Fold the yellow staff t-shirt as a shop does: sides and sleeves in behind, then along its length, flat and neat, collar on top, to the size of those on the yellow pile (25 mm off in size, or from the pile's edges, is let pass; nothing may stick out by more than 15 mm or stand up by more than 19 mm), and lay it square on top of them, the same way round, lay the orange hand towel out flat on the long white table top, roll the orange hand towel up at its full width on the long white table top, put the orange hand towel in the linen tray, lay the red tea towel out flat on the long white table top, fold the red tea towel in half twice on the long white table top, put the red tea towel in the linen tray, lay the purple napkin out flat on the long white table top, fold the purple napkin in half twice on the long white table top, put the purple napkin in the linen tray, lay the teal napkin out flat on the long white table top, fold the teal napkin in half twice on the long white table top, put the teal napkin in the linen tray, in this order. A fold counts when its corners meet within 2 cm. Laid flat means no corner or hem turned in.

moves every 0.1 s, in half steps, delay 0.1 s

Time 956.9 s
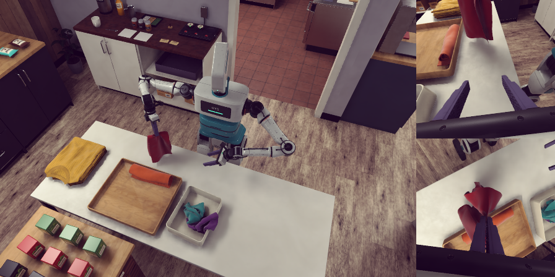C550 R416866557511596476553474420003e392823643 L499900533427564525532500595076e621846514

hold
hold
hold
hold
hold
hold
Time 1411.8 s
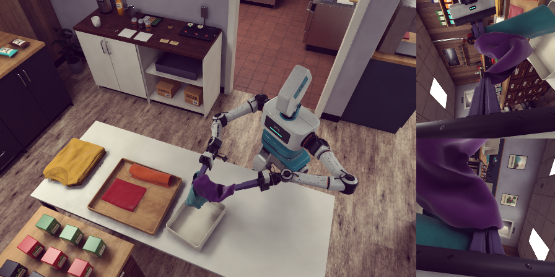C550 R485834443461517410493402484004e521848574 L537828435402513483513599502001e676817434

hold
hold
hold
hold
hold
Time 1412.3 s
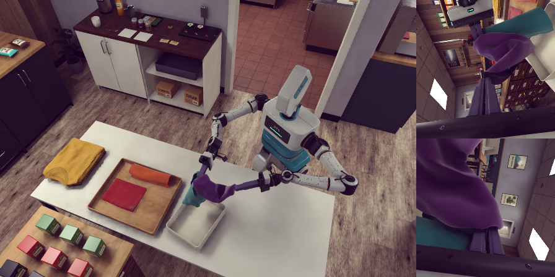C550 R485834443461517410493402484004e521848574 L537828435402514483513599502001e676817434

hold
hold
hold
hold
hold
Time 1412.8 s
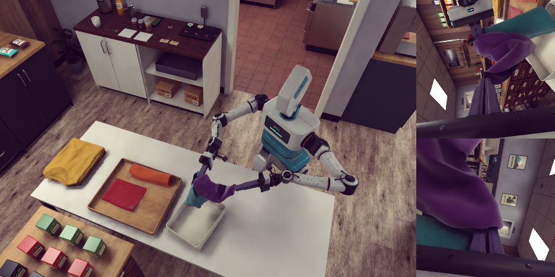C550 R485834443461517410493402484004e521848574 L537828435402514483513599502001e676817434

hold
hold
hold
hold
hold
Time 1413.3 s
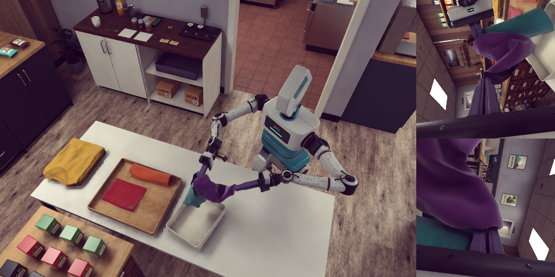C550 R485834443461517410493402484004e521848574 L537828435402514483513599502001e676817434

hold
hold
hold
hold
hold
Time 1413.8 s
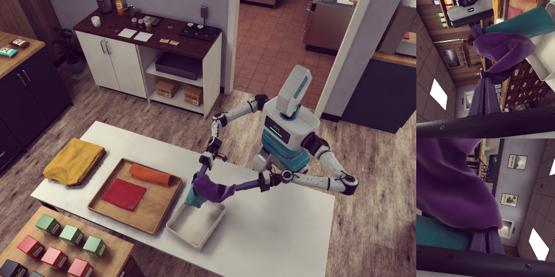C550 R485834443461517410493402484004e521848574 L537828435402514483513599502001e676817434

hold
hold
hold
hold
hold
